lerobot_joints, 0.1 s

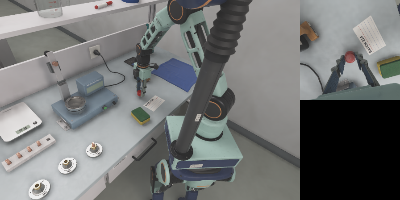R joints -47 32 -14 112 12 36 -95, 403 262 46, 1 1 -100, -87 -49 -1, 38. Torso joints 405. Camera -447 342 743, 74 -13 -67, -9 -99 9
{"j1.pos": -46.7, "j2.pos": 32.3, "j3.pos": -14.0, "j4.pos": 112.4, "j5.pos": 12.5, "j6.pos": 35.9, "j7.pos": -94.9, "grip.pos": 28, "t1.pos": 405.1}

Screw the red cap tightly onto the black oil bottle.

{"j1.pos": -45.0, "j2.pos": 27.5, "j3.pos": -12.6, "j4.pos": 110.2, "j5.pos": 8.7, "j6.pos": 42.8, "j7.pos": -100.7, "grip.pos": 21, "t1.pos": 405.1}
